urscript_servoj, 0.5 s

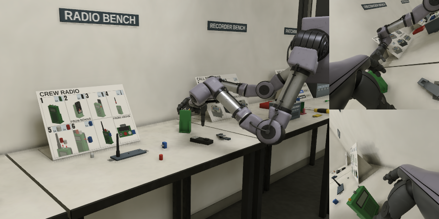R joints 44 -5 55 57 -71 1, 667 -6 905, -27 82 -50, 95 31 0, 96, tips 15 -12 123, 26 105 124, 5 106 125, -16 106 122, -40 102 103. L joints 11 16 117 63 -82 -35, 498 166 913, 15 -37 -92, -51 76 -39, 85, tips 15 3 125, 25 -97 126, 5 -97 125, -11 -40 66, -27 -37 59. Torso joints 421. Base. Camera -166 1464 1229, 55 -81 -19, -83 -56 -1
servoj([0.7765, -0.0869, 0.9634, 0.9981, -1.2372, 0.0227]) # right
rq_move(0) # right
set_thumb([0.015, -0.012, 0.123]) # right
set_index([0.026, 0.105, 0.124]) # right
set_middle([0.005, 0.106, 0.125]) # right
set_ring([-0.016, 0.106, 0.122]) # right
set_little([-0.040, 0.102, 0.103]) # right
servoj([0.1908, 0.2741, 2.0346, 1.1019, -1.4333, -0.6077]) # left
rq_move(28) # left
set_thumb([0.015, 0.003, 0.125]) # left
set_index([0.025, -0.097, 0.126]) # left
set_middle([0.005, -0.097, 0.125]) # left
set_ring([-0.011, -0.040, 0.066]) # left
set_little([-0.027, -0.037, 0.059]) # left
set_torso([0.421])
set_base([0.000, 0.000, 0.0000])

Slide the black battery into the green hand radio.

servoj([0.1535, 0.2638, 2.1551, 1.0218, -1.7636, -1.1599]) # left
set_ring([-0.011, -0.040, 0.065]) # left
set_base([0.000, 0.000, -0.0001])
